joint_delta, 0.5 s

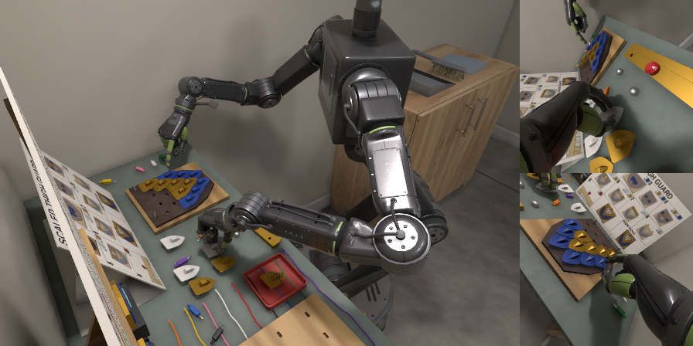R joints 41 15 -31 84 53 -74 -28, 552 -42 52, 5 9 -99, 51 85 10, 0, tips 33 78 94, 29 110 121, 5 40 64, -10 37 59, -22 38 55. L joints -6 71 -13 118 70 -42 -34, 406 312 27, 26 12 -96, -55 83 -5, 21, tips 16 -29 125, 24 -64 126, 6 -65 125, -10 -40 66, -21 -39 59. Torso joints 406. Base. Camera 293 935 753, 0 -78 -63, -100 2 -2

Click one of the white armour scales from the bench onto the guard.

Rt500500500i500499500m500500500r500500500l500500500 L501500500499500500499488t499494500i500507500m500505500r500500500l500500500 B500500500
